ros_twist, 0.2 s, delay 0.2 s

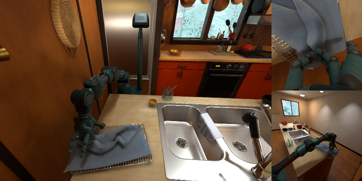R 815 -65 993, 15 -3 -99, 96 -23 16, 0, tips 0 -13 145, 35 87 141, 12 4 147, -12 4 147, -35 89 140. Camera 1212 213 1552, -85 -5 -52, -7 100 0

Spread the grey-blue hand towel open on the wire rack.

twist: {linear: {x: -0.002, y: -0.002, z: 0.010}, angular: {x: 0.00, y: 0.00, z: 0.00}}
gripper: {position: 0.000}
thumb: {thumb_x: 0.000, thumb_y: 0.000, thumb_z: 0.000}
index: {index_x: 0.000, index_y: -0.010, index_z: 0.005}
middle: {middle_x: 0.000, middle_y: 0.000, middle_z: 0.000}
ring: {ring_x: 0.000, ring_y: 0.000, ring_z: 0.000}
little: {little_x: 0.000, little_y: 0.000, little_z: 0.000}
